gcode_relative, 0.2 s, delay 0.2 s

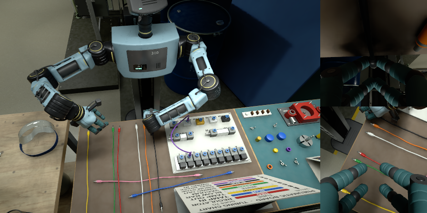R 417 -239 1078, -18 39 -90, 91 42 0, 17, tips 18 -17 131, 19 17 131, -19 16 131, -19 -17 131. L 273 -6 884, -70 8 -71, -11 -99 0, 5, tips 19 10 130, 19 -12 131, -19 -4 130, -19 6 130. Base. Camera 852 -71 1786, -56 11 -82, 16 99 3

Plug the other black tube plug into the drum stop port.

T1 G91 G1 X-1.6 Y3.3 Z-1.4 A-1.4 B0.0 C-2.2 S17.0
T2 G91 G1 X0.7 Y-0.2 Z7.3 A-0.2 B-1.9 C0.0 S0.0
